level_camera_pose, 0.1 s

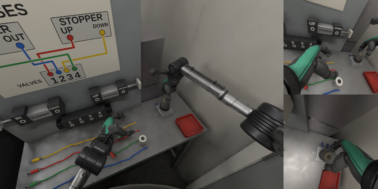R 133 524 460, 2 92 -40, -3 40 92, 51, tips 14 14 124, 24 80 125, 6 80 125, -10 41 57, -22 41 52. L -63 490 283, 63 65 43, 56 0 -83, 66, tips 15 -6 124, 24 -88 126, 6 -87 125, -10 -40 66, -22 -39 59. Base. Head -2 47. Camera 640, 0 73 68, 100 0 0
R533631365502592460497540592051t500500500i500500500m500500500r500500500l500500500 L484623321563565543556500417066t500500500i500500500m500500500r500500500l500500500 B500500500 E500500

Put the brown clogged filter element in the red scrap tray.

R533631365521592466451540578036t503533493i499482497m500482495l500501498 Lt500501500
